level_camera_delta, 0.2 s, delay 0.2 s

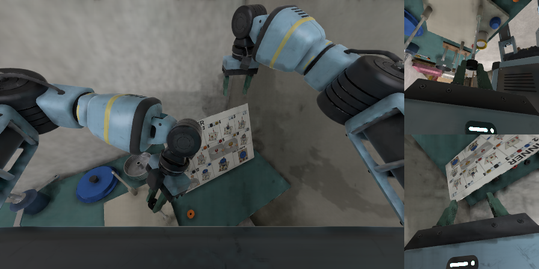R 127 272 475, 0 100 0, -99 0 -12, 68. L -127 385 109, -44 80 -41, 68 0 -73, 24. Base. Camera 633, 0 74 67, 100 0 0

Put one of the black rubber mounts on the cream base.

R500500500 L501510500500500500476 B500500500
